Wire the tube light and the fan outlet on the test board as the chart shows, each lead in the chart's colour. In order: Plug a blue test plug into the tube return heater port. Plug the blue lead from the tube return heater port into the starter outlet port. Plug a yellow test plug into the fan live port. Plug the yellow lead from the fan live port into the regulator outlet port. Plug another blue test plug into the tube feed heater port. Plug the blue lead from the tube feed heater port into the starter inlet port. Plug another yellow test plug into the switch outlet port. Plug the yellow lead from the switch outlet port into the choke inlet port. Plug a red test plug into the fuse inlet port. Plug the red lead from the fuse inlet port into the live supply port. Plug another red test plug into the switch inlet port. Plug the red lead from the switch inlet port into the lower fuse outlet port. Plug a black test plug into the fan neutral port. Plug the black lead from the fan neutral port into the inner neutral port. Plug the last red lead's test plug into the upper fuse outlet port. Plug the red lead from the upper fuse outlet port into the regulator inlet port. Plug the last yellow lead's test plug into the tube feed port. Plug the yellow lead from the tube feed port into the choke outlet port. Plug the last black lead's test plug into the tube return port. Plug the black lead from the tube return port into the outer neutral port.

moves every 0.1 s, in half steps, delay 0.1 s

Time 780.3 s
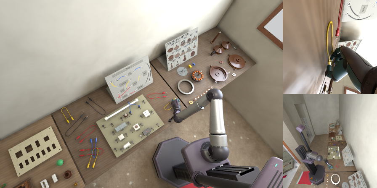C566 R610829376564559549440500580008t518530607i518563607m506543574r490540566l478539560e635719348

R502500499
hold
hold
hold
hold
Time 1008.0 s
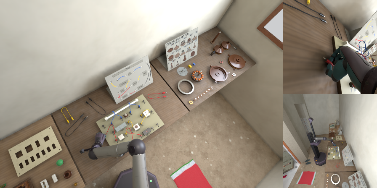C566 R441830290516599505485497599001t517534606i519556608m507544567r490541559l478540553e509723265

R475496478497488503500
R475500478497488503500
R479502481497488503500
R480502483498490501500
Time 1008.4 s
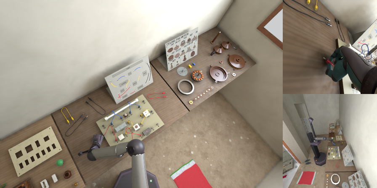C566 R437830287514599504480499598001t517534606i519556608m507544567r490541559l478540553e507723265

R486500487498492501500
R489500489
R495500493
hold
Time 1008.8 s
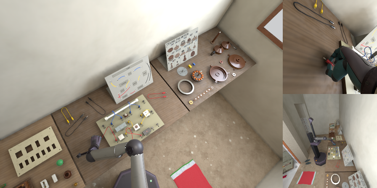C566 R434830284514599504474500597001t517534606i519556608m507544567r490541559l478540553e506724265

hold
hold
Rt500502499i500498499
Rt500501500i500499500
Rt500498500i500502500
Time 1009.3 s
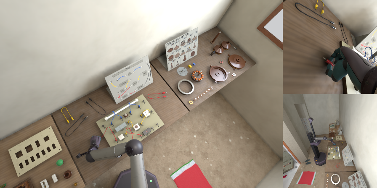C566 R434830284514599504474500597002t517534606i518557608m507544567r490541559l478540553e505724265

Rt500496501i499504500
Rt500496499
Rt500497500i499504500m500500501r500500501l500500501
Rt500500499m500499504r500500502l500499502
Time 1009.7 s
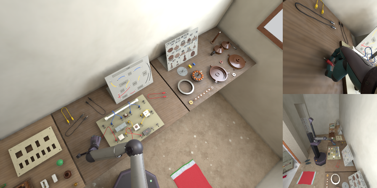C566 R434830284514599504474500597008t517530606i518561608m507544567r490541559l478540554e505724265

Rt500501500m500499505r500500504l500499504
Ri500501500m500500505l501499504
Rm500500502r500500503l501499504
Rm500500502r500500502l500500502
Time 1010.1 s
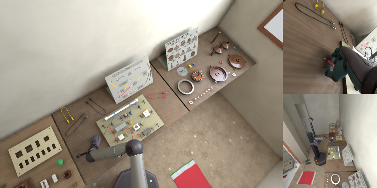C566 R434830284514599504474500597008t517530606i518563608m507543572r490541563l479539558e505724265

Rm500500502r500500502
Rl500500501
Rr500499501
hold
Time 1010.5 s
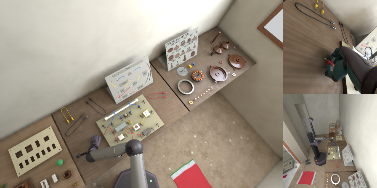C566 R434830284514599504474500597008t517531606i518563608m507543574r490541565l479539560e505724265

hold
hold
R504498498499500503500
R504498498499500507500
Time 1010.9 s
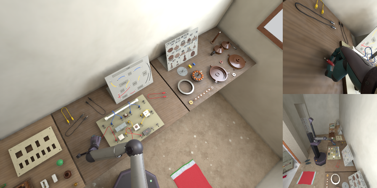C566 R434830284514599504474500597008t517531606i518563608m507543574r490540566l479539560e506724265

R504496498497500514500e531508506
R502498499494500522500
R502498499493498529500
R501498497490500533500
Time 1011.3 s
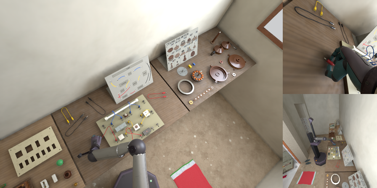C566 R433830284503600501474500597008t517531606i518563608m507543574r490540566l479539560e512725266

R503498497491500534500
R505500496491500534500
R506500498491500534500
R504500498491500534500e576540504
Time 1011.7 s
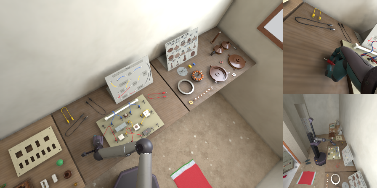C566 R433830284484599496474500597008t517531606i518563608m507543574r490540566l479539560e522728267

R504500498491500534500
R502500499492500532500
R502500499492500527500
R502500499494500522500
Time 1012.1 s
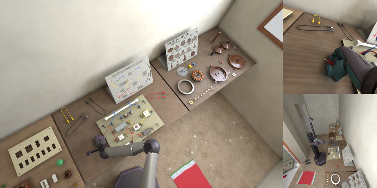C566 R432830283467594491474500597008t517531606i518563608m507543574r490540566l479539560e534735267

R502500499496500515500
hold
hold
hold
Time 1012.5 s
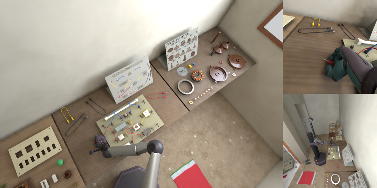C566 R432830283461591489474500597008t517531606i518563608m507543574r490540566l479539560e537738267

R502498499
hold
hold
hold
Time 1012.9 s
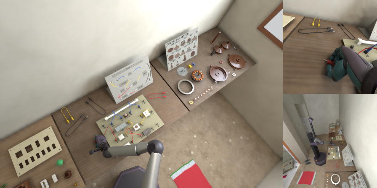C566 R432830283461591489474500597008t517531606i518563608m507543574r490540566l479539560e538738267

hold
hold
hold
R504498500
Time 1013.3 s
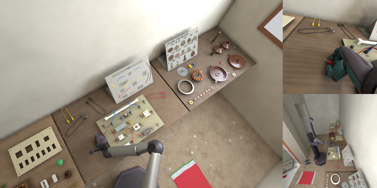C566 R432830283461591489474500597008t517531606i518563608m507543574r490540566l479539560e538738267

R505500502
R508500503500502500500
hold
R507498501501504502500
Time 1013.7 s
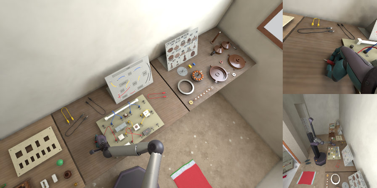C566 R433830284461591489475501597008t517531606i518563608m507543574r490540566l479539560e538738267

hold
R504498500
hold
hold
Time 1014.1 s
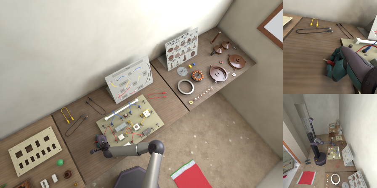C566 R433830284460591490476500597008t517531606i518563608m507543574r490540566l479539560e539739267

hold
hold
hold
R502500499
hold
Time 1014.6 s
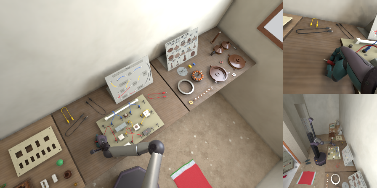C566 R433830284460591490476500597008t517531606i518563608m507543574r490540566l479539560e539739267

R502502499
R502502499
hold
R501502497
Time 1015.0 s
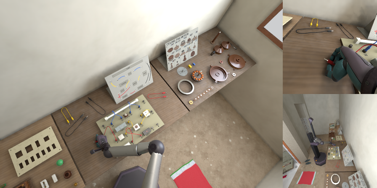C566 R434831284460591490476500597008t517531606i518563608m507543574r490540566l479539560e539739267

hold
hold
Rt500503500i500496500
Rt500505500i500495500
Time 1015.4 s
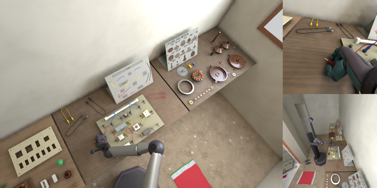C566 R434831284460591490476500597008t517531606i518563608m507543574r490540566l479539560e539739267

hold
R502500499i501495500
Rt500501500i500499500
Rt500499499i500497499l500500499
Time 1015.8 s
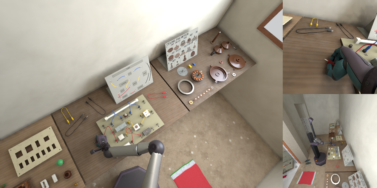C566 R434831284460591490476500597001t518535606i518558608m507543574r490540566l479539560e539739267

Rt500502498i501495497m500500497r500500497l501500497
Ri501495498
R501500497t500502499i500497499m500500497r500500497
Rm500500497r500500497l500500498
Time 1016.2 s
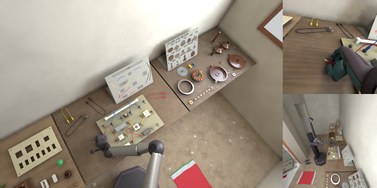C566 R434831284460591490476500597001t518534606i519557607m507544572r490540564l479539557e539739267

R499500498t500502500m500500497r500501498l500501498
hold
Rr500501499
hold
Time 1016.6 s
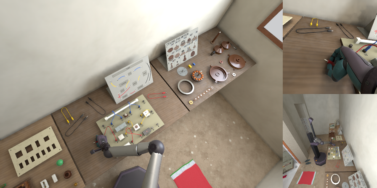C566 R434831284460591490476500597001t518534606i519557607m507544568r490541561l479540555e539739267

hold
R502496499t500503499i500497499m500500499r500501499l500501499
R501492497m500501498
R499486498r500501498l500501499
R499480498t500502499r500500499
R499478498m500500501
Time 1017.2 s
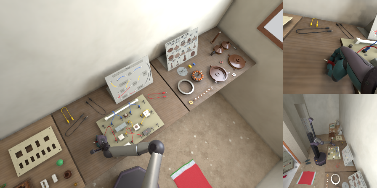C566 R433830284460591490476500597001t517534606i518557608m507544566r490542559l479541554e539738267

R501478497r500500501l500499501
R501482497
hold
hold
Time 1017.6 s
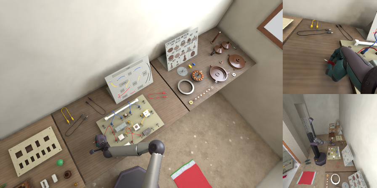C566 R433827284460591490476500597001t517534606i518557608m507544567r490542560l478540555e539735266

R502498499
hold
hold
hold
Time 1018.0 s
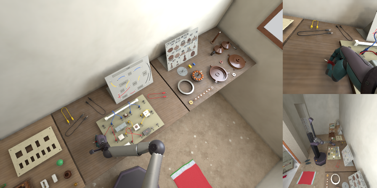C566 R433826284460591490476500597001t517534606i518557608m507544567r490542560l478540555e539735266

R502492499t501503499
R502486499t501506497i501494497m500500499r500500499l500500499
R502482499m500500498r500501498l500501498
R501482497t500507497i501494497m500500497r500501497
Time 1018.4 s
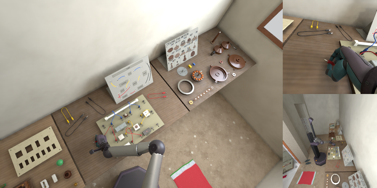C566 R434825284460591490476500597001t518535606i519556608m507544567r490542560l478540554e539733266

R501482497i501494497m500500497l501501498
R501484497r499501498l500501498
Rm500501498
R502494499
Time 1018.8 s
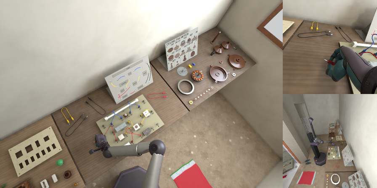C566 R434823284460591490476500597000t517535606i519556608m507544564r490543557l478542552e539731266

hold
hold
Rt501505498r500500499
R497500497501500497500t501504498i501496498
R493500494t501503499i501497499m500500501e490506502
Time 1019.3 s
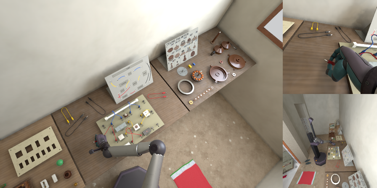C566 R434822284460591490476500597001t517535606i519556608m507545563r489543556l478542551e539731266

R492502491m500499502r500499501l501499501
R491504489501498497500t500502499m500499503r500499502l501499502
R490504487i500497499m500499503r500499503
R491504489l501499502
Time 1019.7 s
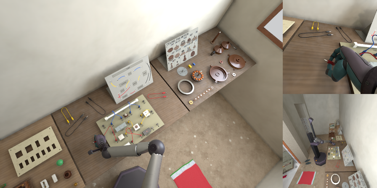C566 R432823283461592490476500597001t518534606i519556608m507544564r490542557l478541552e537731266

R491506489501500497500m500500502r500499502
R492506491l500500501
R492506491501500497500
R492508492
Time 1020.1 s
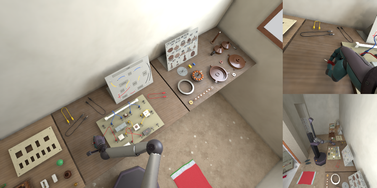C566 R430824282463592491475500597001t517534606i519556608m507544567r490541560l479540554e534732267

R492510492499498498500
R494510492
R495510493
R498512496502500499500
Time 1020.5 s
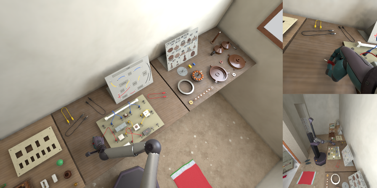C566 R429826280464593490474500597001t517534606i519556608m507544567r490541560l478541554e532733267

R499512498
R499512498
R499512498
R502514499
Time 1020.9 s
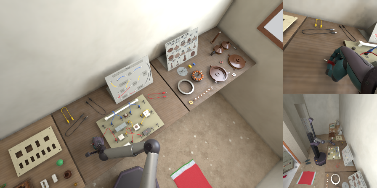C566 R429828280464593491475500597001t517534606i519556608m507544567r490541560l478541554e532735267

R502512499
R502510499
hold
hold
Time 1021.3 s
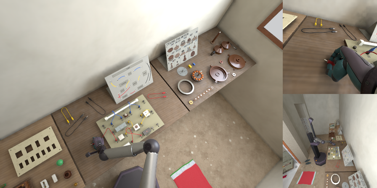C566 R429830280464593491474500597001t517534606i519556608m507544567r490541560l478541554e531737268

hold
hold
Rt500501500i500499499
Rt499500500i500499500
Rt500498500i500502500
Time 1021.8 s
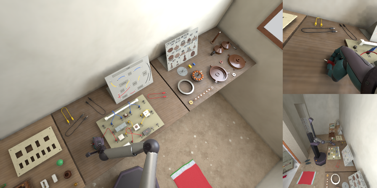C566 R429831280464593491475500597001t517534606i518557608m507544567r490541560l478541554e531737268

Rt500496500i500504500
Rt500493498i499511499m500500502r500500502l500500501
Rt500492500m500499504l501499503
Rt500496500i499506499m500499505l501499504
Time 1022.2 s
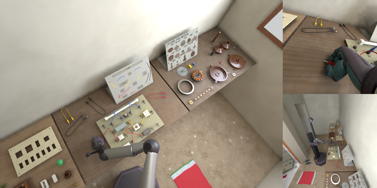C566 R429831280464593491475500597010t517529606i518564608m507544568r490541561l478540555e531737268

Rt500499501m499500504r500500502l501499503
Rm499500503r500500502l500500502
Rt500501500r500500502l500500502
Rm500500501r500500502
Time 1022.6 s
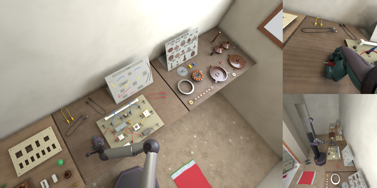C566 R429831280464593491475500597014t517526606i517567607m506543573r490541563l479539558e531737268

hold
hold
Rr500499501
hold
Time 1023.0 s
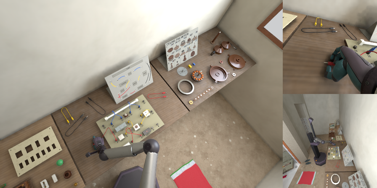C566 R429831280464593491475500597014t517527606i517567607m506543574r490541565l479539560e531737268

hold
R501498497
R501494497500500496500
R499490498501498493500
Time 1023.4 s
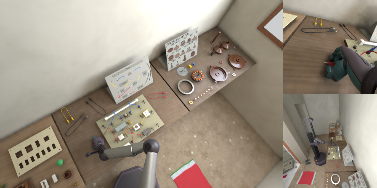C566 R429830280464593491475500597014t517527606i517567607m506543574r490540566l479539560e531736268

R499486498502496488500
R500486500503496486500e476470499
R500484500503492488500
R504486500502486490500
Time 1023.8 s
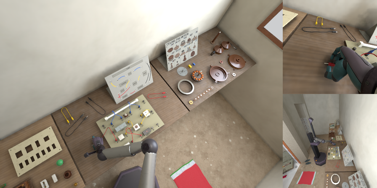C566 R428828280471595491472501596014t517527606i517567607m506543574r490540566l479539560e527731268

R510488502502480495500
R513492505501478497500
R513494505502476499500
R514496507500476500500
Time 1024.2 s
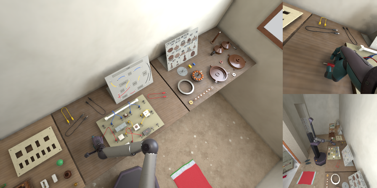C566 R430827281475596489461500592014t517527606i517567607m506543574r490540566l479539560e529727267

R511500504499478503500
R508506503495484509500
R504510500493492514500
R504514500491496515500
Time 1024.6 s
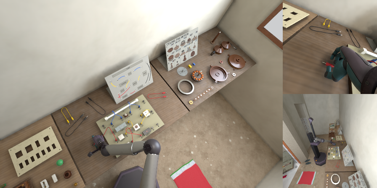C566 R431828282473595485452501588014t517527606i517567607m506543574r490540566l479539560e532727266

R502514499493498514500
R502512499495498513500
R501508497496500511500
R502504499497500508500
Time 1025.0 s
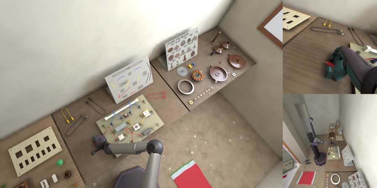C566 R431830281466592481451500587014t517527606i517567607m506543574r490540566l479539560e537733267

hold
hold
hold
R504500498
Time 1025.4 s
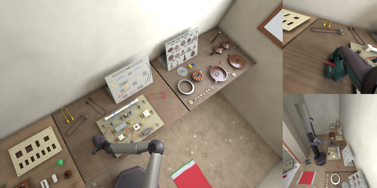C566 R431830282465591480451500587014t517527606i517567607m506543574r490540566l479539560e538734266

R506500499
hold
hold
hold
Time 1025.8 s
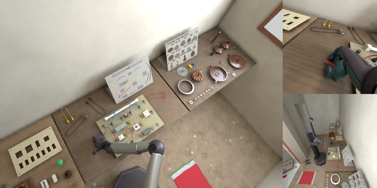C566 R432831282465591480451500587014t517527606i517567607m506543574r490540566l479539560e538734266

hold
hold
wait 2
R501500497
R501502497
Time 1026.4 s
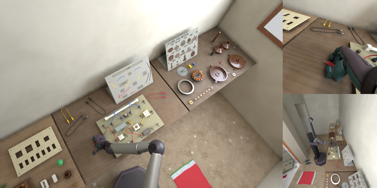C566 R432831282465591480451500587014t517527606i517567607m506543574r490540566l479539560e538734266

hold
R502502499
hold
hold
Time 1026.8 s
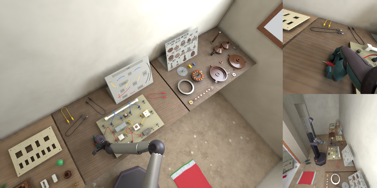C566 R432831282465591480451500587013t517527606i517567607m506543574r490540566l479539560e538734266

Rt500500501
Rt500504501i500496501
hold
Rt500504500i501495500
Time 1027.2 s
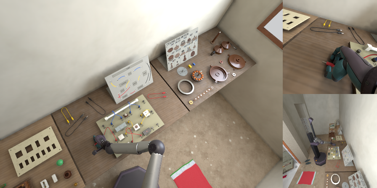C566 R432831282465591480451500587011t518528606i517566608m506543574r490540566l479539560e538734266

Rt500503500i501495500
Ri501495500
R501500497i500495500
Rt499497500i500495500
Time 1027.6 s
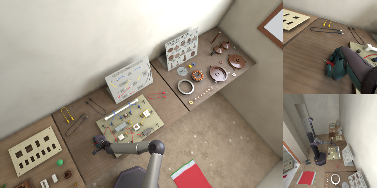C566 R432831282465591480451500587005t518532606i518560608m506543574r490540566l479539560e538734266

Ri500495500
Ri500495500
Ri501495500
Ri501495500
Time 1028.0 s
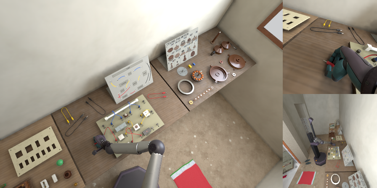C566 R432831282465591480451500587005t518529606i519555608m506543574r490540566l479539560e538734266

Ri500499500
Rt500503500i500498499r500500499l500500499
Rt500505499i500497498m500500497r500500497l500500497
hold
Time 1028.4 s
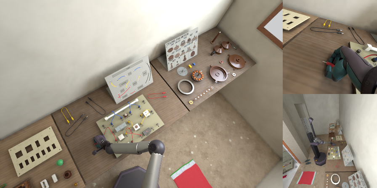C566 R432831282465591480451500587004t517529606i519553608m506543574r490540566l479539559e538734266

Rt500504499i501496498m500500497r500500497
Ri501495498m500500497r500500497l501501498
Rm500500497l501501498
R500502500t500503498m500500497r500500497l501501498
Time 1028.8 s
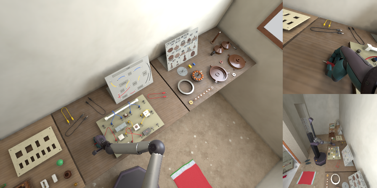C566 R432831281465591480451500587001t518533607i519554608m506544570r490540561l479540556e539734266

R500498500m500500497r500501497l500500498
R500496500
R500490500m500500497l500501498
R501484497t500501499i501495497m500501498r500501499
